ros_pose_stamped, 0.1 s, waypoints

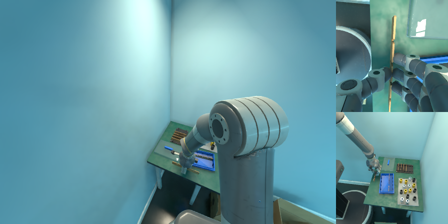R 420 191 867, 9 0 -100, 99 -8 9, 0, tips 0 -12 175, 30 10 178, 0 10 178, -30 10 178. Base. Camera 22 184 1637, 75 25 -62, 32 -95 0
pose: {position: {x: 0.4198, y: 0.1909, z: 0.8668}, orientation: {x: 0.735, y: 0.677, z: 0.032, w: 0.031}}
gripper: {position: 0.0000}
thumb: {thumb_x: 0.0000, thumb_y: -0.0122, thumb_z: 0.1753}
index: {index_x: 0.0303, index_y: 0.0096, index_z: 0.1778}
middle: {middle_x: 0.0000, middle_y: 0.0096, middle_z: 0.1778}
ring: {ring_x: -0.0303, ring_y: 0.0095, ring_z: 0.1777}
base: {forward: 0.0000, left: 0.0000, turn_left: 0.000}

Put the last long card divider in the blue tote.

pose: {position: {x: 0.4308, y: 0.1873, z: 0.8831}, orientation: {x: 0.735, y: 0.676, z: 0.031, w: 0.030}}
thumb: {thumb_x: 0.0000, thumb_y: 0.0007, thumb_z: 0.1690}
index: {index_x: 0.0303, index_y: 0.0030, index_z: 0.1752}
middle: {middle_x: 0.0000, middle_y: 0.0030, middle_z: 0.1751}
ring: {ring_x: -0.0303, ring_y: 0.0029, ring_z: 0.1751}
base: {forward: -0.0001, left: 0.0000, turn_left: 0.001}
